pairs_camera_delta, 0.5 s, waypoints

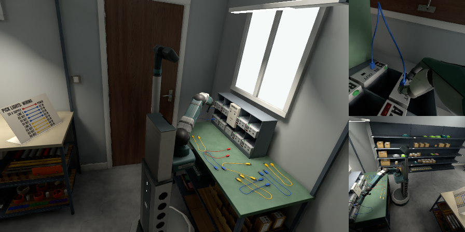R 416 -90 1957, 74 38 56, -40 -41 82, 5, tips 17 32 125, 16 57 126, 7 45 62. Base. Camera 918, 10 -91 -41

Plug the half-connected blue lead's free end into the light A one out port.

position x=+11 y=-3 z=+6 rotation rx=-1.1 ry=+0.0 rz=-2.7 grip=-5 thumb thumb_x=+0 thumb_y=+11 thumb_z=-3 index index_x=+1 index_y=-11 index_z=-3 | base forward=+0 left=+0 turn_left=+0.0
